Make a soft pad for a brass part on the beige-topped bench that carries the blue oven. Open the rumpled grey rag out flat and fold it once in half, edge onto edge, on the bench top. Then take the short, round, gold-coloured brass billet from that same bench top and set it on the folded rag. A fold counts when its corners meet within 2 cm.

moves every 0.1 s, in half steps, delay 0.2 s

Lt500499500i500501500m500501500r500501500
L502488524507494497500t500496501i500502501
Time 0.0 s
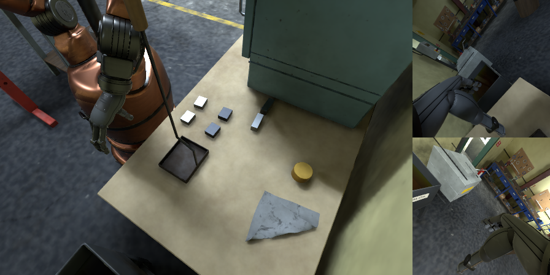C557 R315605306500600499444499417081t513490603i518589604m503590605r489590602e329543403 L436609326500600500555500583081t513510603i518411604m503411605r489410602e458530413

L504470562516484492500t500491502i500505501m500503500r500503500
L506458591524478488500t500499500i500501500
L507456596525476486500t500501500i500501500m500501500r500501500
L515460595525476489500t500501500i500501500m500503500r500503500
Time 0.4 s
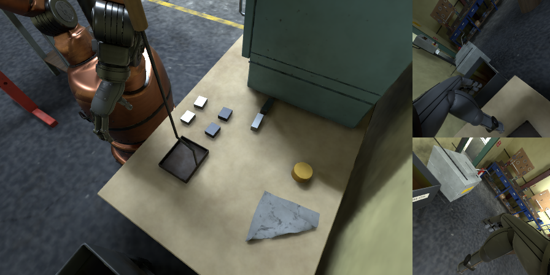C557 R315605306500600499444499417081t513490603i518589604m503590605r489590602e329543403 L437605335504600508549492587079t513505605i518415605m503412605r490412602e454530420

L524466594524476490500t500498500m500501500r500501500
L539476593523476492500t500495500i500504500m500505500r500505500
L554488589520476497500t500495501i500504501m500501500r500507500e453522555
L569500579516476499500t500484501i500510501m500505500r500507500
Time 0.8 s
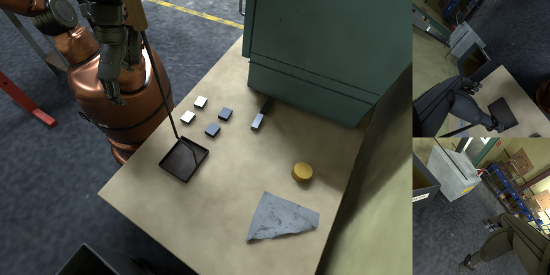C557 R315605306500600499444499417081t513490603i518589604m503590605r489590602e329543403 L442597358509596528529471591076t513504605i518417605m503415605r490415602e438534442

L578510569512478501500t500496500i500505500m500505500r500505500
L591518549508478503500i500502499m500505500r500505500
L600524523503480502500t500501499i500501499m500505500r500505500
L603530498499482502500i500504500m500505500r500505500
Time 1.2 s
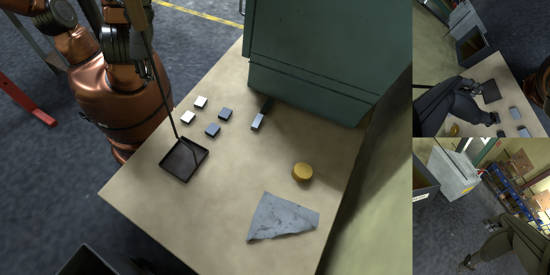C557 R315605306500600499444499417081t513490603i518589604m503590605r489590602e329543403 L455598372503593536515464592060t513495605i518424606m503420605r490422602e433537448

L603534481495484504500t500497500i500506500m500505500r500504500
L602536472493484503500t500496500i500505500m500505500r500504500
L601536470492484501500t500496500i500505500m500505500r500504500
L597538464492486501500m500505500r500504500
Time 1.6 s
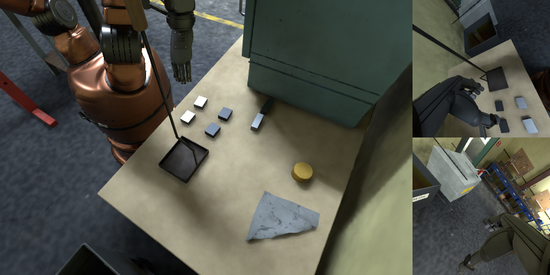C557 R315605306500600499444499417081t513490603i518589604m503590605r489590602e329543403 L477604372495594535503465594055t513495605i518428605m504426605r490428602e440534441

L595542460492488501500t500496500i500504500m500505500r500504500
L591546452490488500500t500496500m500504500
L582548445490490497500t500496500i500503500m500504500r500503500
L570550437490494497500t500498500m500501500
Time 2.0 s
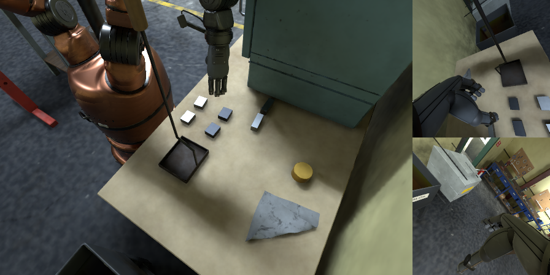C557 R315605306500600499444499417081t513490603i518589604m503590605r489590602e329543403 L497613364490595529494471595046t513491605i518433605m504432605r490433602e454532429

L559554432490496497500t500490498i500507499m500503499
L550556428489498495500t500499500i500501500m500501500
L543554427490498493500t500492499i500504500m500503500
L536554427490500493500t500502501i500498501m500500501
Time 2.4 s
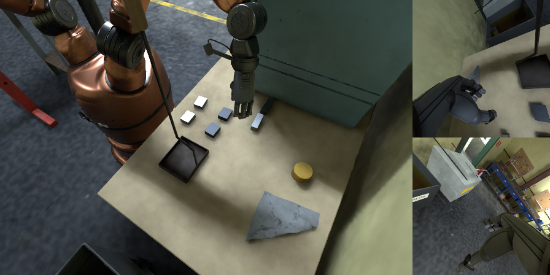C557 R315605306500600499444499417081t513490603i518589604m503590605r489590602e329543403 L511624351489597521489478597035t513484604i518438605m504435605r490435602e469536416

L532554425489500495500i500499500m500501500r500501500
L531554423487502493500
L531554423489502492500t500501500r500501500
L531554423490500493500
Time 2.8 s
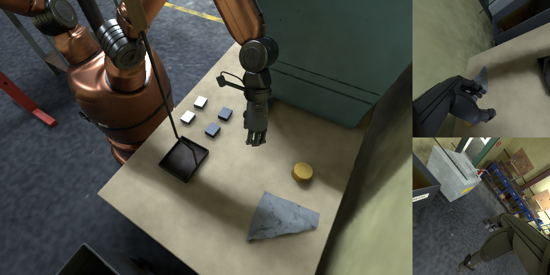C557 R315605306500600499444499417081t513490603i518589604m503590605r489590602e329543403 L519636335492599514488485598035t513484605i518437605m504436605r490435602e482545406

L531554423489500495500t500499500i500501500r500501500
L531554426489502495500
L531554426489502495500m500501500r500501500
L531554426489500495500
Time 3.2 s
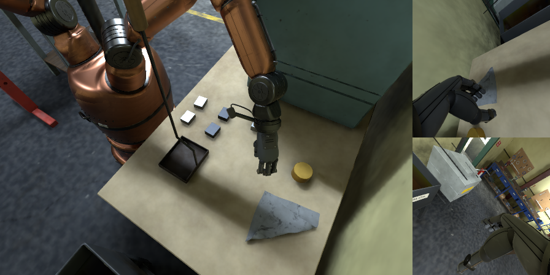C557 R315605306500600499444499417081t513490603i518589604m503590605r489590602e329543403 L525648319496600507488493599035t513484605i518437605m504437605r490436602e493558397

L530554428489500495500
L522540446494500495500
L509516474
L501500496
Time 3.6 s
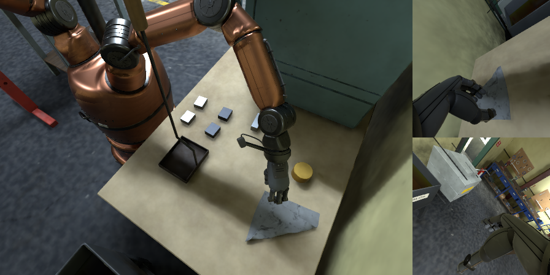C557 R315605306500600499444499417081t513490603i518589604m503590605r489590602e329543403 L532660303499600500489500599034t513484605i518438605m504438605r490437602e500573387

hold
hold
hold
L503526502500508500500
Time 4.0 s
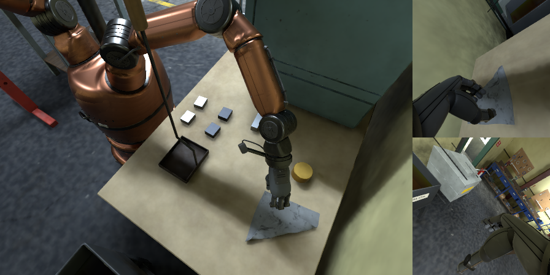C557 R315605306500600499444499417081t513490603i518589604m503590605r489590602e329543403 L533661301500600500489500599034t513484605i518438605m504438605r490437602e500576384

L505554504500516500500
L505566504500518500500
L503558502500514500500
L503546502
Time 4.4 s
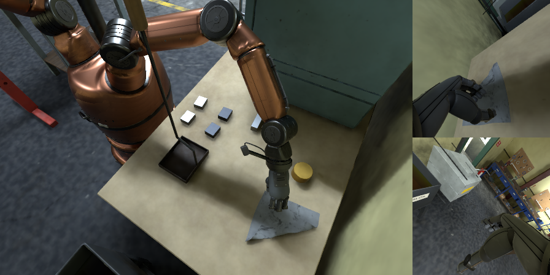C557 R315605306500600499444499417081t513490603i518589604m503590605r489590602e329543403 L533669302500600500497500600034t513484605i518438605m504438605r490437602e502582385

L502534501
L500520500
hold
L499504502
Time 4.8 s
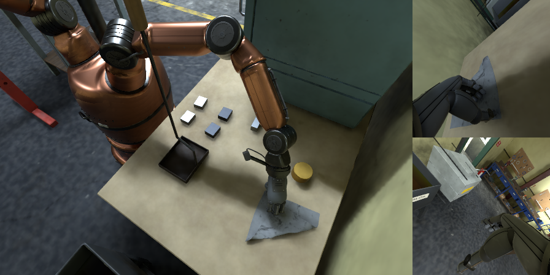C557 R315605306500600499444499417081t513490603i518589604m503590605r489590602e329543403 L534678302500600500501500600034t513484605i518438605m504438605r490437602e504592384

hold
hold
hold
hold
hold
Lt500499499
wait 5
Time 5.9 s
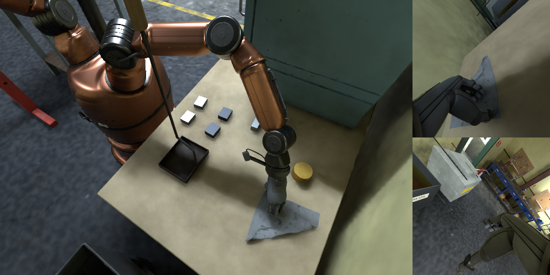C557 R315605306500600499444499417081t513490603i518589604m503590605r489590602e329543403 L534678302500600500501500600033t512484604i518438605m504438605r490437602e504593384

L500504500t500500501
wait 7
L499504502
hold
Lt501500500
hold
hold
hold
hold
hold
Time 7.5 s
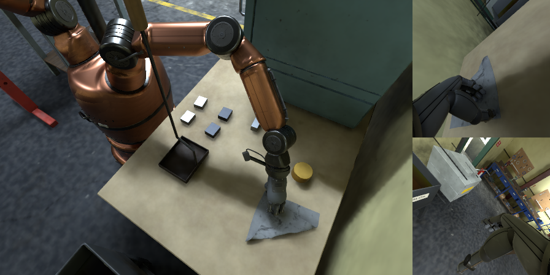C557 R315605306500600499444499417081t513490603i518589604m503590605r489590602e329543403 L534678302500600500501500600033t513483604i518438605m504438605r490437602e504593384

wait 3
Lt500497500i500501500r500506500
Lt501492499i500504500m500502500
Lt501487497i500507499m500503499
Lt501487497i500507499m500504499r500503500
L500502500t501491498i500506499m500504499r500503500
Lm500503500
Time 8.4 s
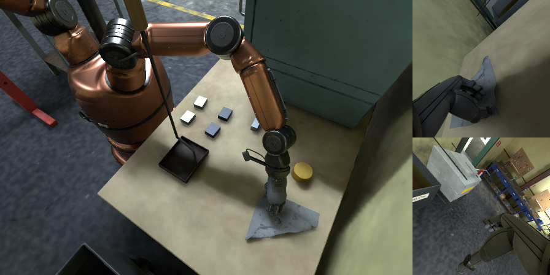C557 R315605306500600499444499417081t513490603i518589604m503590605r489590602e329543403 L534678302500600500501500600021t513475603i518442605m504440605r490443602e504593384

Lt500497500i500504500m500503500r500503500
L499502502t500497500m500503500
Lt500497500i500503500m500503500r500503500
L500504503m500503500r500503500
Lt499501501r500503500
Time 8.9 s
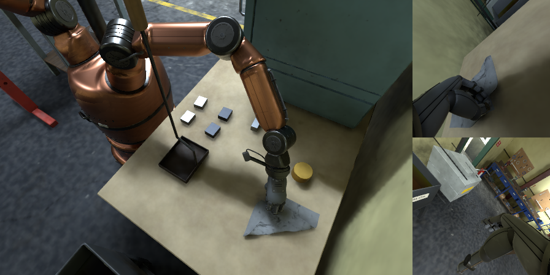C557 R315605306500600499444499417081t513490603i518589604m503590605r489590602e329543403 L534678302500600500501500600009t514468602i517448604m504444604r490446602e504593384

Lt499503501r500503500
Lt500499500i500502500m500501500
Lt500499500i500501500m500501500
Lt500496499i500503500m500502500r500501500
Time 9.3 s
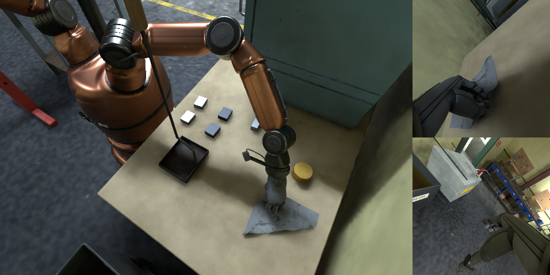C557 R315605306500600499444499417081t513490603i518589604m503590605r489590602e329543403 L534678302500600499501501600006t513467602i517450604m504447604r490451602e504593385

Lt500495498i500503499m500502500r500501500
Lm500502500r500502500
Lt501495499i500503499m500502500
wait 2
L500504500i500504499m500502499r500501500
Lt500495498
hold
Lm500503500
hold
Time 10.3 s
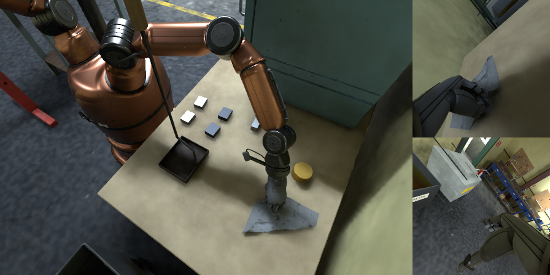C557 R315605306500600499444499417081t513490603i518589604m503590605r489590602e329543403 L534678302500600499501501600001t513465602i518452604m504451604r490454602e504593384

hold
Lr500501500
L499498502i499504499
L499490502
L498476503
L495462506500498500500t501494498i500505499m500502499
L493454507500496500500
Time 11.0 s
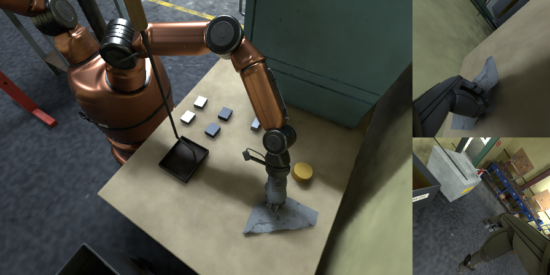C557 R315605306500600499444499417081t513490603i518589604m503590605r489590602e329543403 L534677302500600500501500600000t513465602i517452604m504451605r490455602e504592385

L488448503500492500500r500501500
L488444496500490500500t501493498m500502499
L489440485502486501500
L491442471502484501500
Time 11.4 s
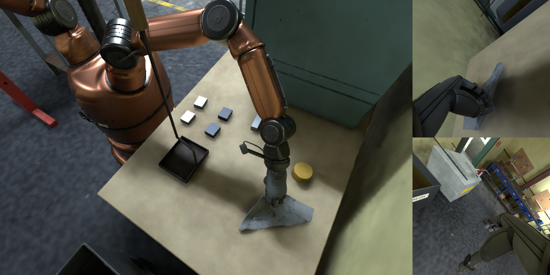C557 R315605306500600499444499417081t513490603i518589604m503590605r489590602e329543403 L532667303500600500497500600000t513465602i518452605m504451604r490455602e503583386

L494444461500484500500i500506498m500503499
L498454459500482500500t501493497r500501500
L500464466500480500500
L500474476500484500500
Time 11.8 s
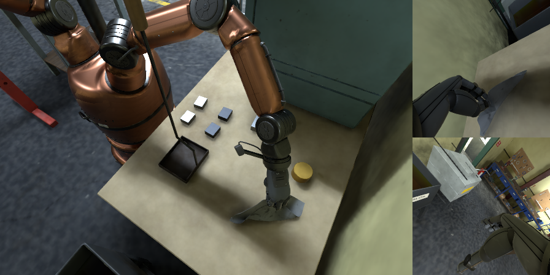C557 R315605306500600499444499417081t513490603i518589604m503590605r489590602e329543403 L530655297500600500485500599000t513464603i518452605m504451604r490456602e498572382

L500486490500492500500
hold
hold
hold
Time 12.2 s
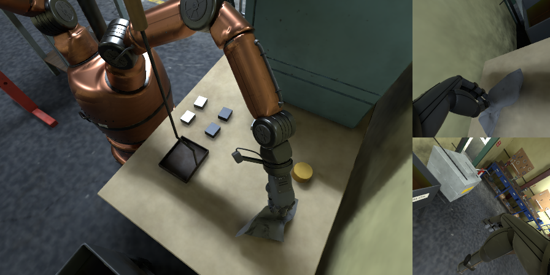C557 R315605306500600499444499417081t513490603i518589604m503590605r489590602e329543403 L530650292500600500476500597000t513465603i518453605m503452604r490456602e494568376

L500500500
hold
hold
hold
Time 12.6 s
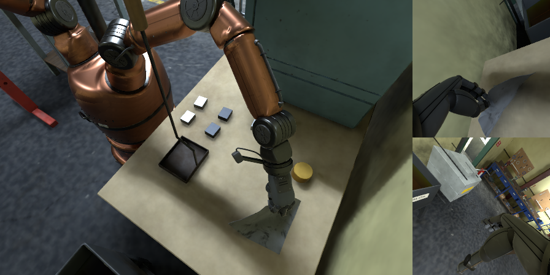C557 R315605306500600499444499417081t513490603i518589604m503590605r489590602e329543403 L530650292500600500476500597000t513465603i518453605m503452604r490456602e494568376

hold
hold
hold
hold
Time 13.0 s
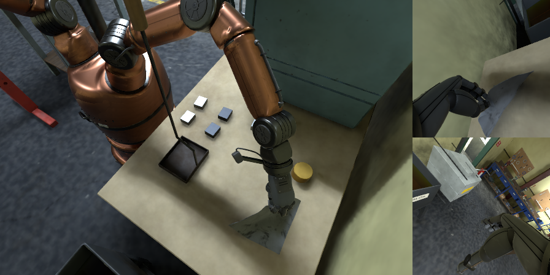C557 R315605306500600499444499417081t513490603i518589604m503590605r489590602e329543403 L530651292500600500476500597000t513465603i518453605m503452604r490456602e494568376

hold
hold
L495514521
L491532540
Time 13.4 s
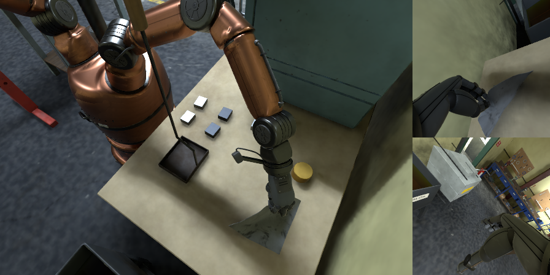C557 R315605306500600499444499417081t513490603i518589604m503590605r489590602e329543403 L530651292500600500476500597000t513465603i518453605m503452604r490456602e494568376

L489542546
L489546542
L489548542
L489548542
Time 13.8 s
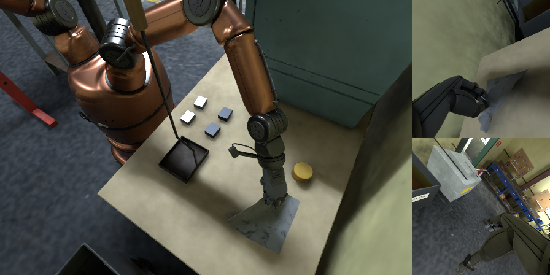C557 R315605306500600499444499417081t513490603i518589604m503590605r489590602e329543403 L528658300500600500476500597000t512465603i518453605m503452604r490456602e495567380

L489546542
L491542540
L492536539
L490532537
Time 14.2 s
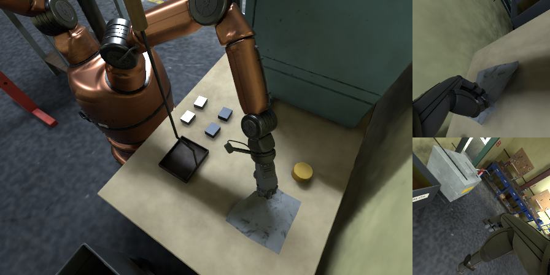C557 R315605306500600499444499417081t513490603i518589604m503590605r489590602e329543403 L526668309500600500476500597000t512465603i518453605m503452605r490456602e498570385

L491530536
L492528531
L496522526
L495514521
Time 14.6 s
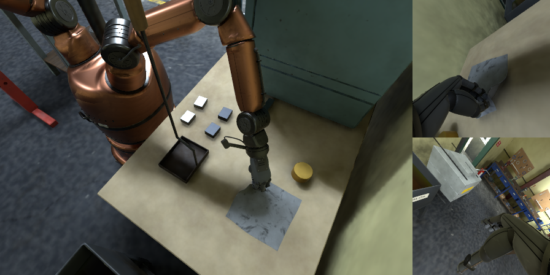C557 R315605306500600499444499417081t513490603i518589604m503590605r489590602e329543403 L524675317500600500476500597000t512465603i518453605m503452605r490456602e500572389

L496508512
L499502504500498500500
hold
L498500499500500500500
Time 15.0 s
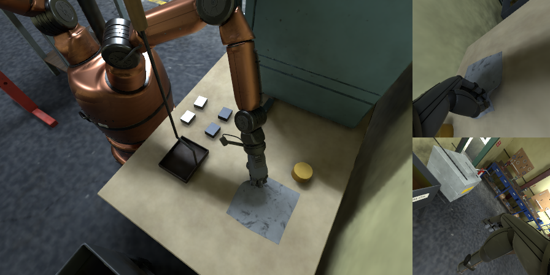C557 R315605306500600499444499417081t513490603i518589604m503590605r489590602e329543403 L523678320500600500475500597000t512465603i518453605m503451605r490456602e501574392

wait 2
L500500500
L500502500
Li499505498m500503499
Lt501496499i499503499m500502500r500498500
Lt501503501i500498500m500498500r500493500
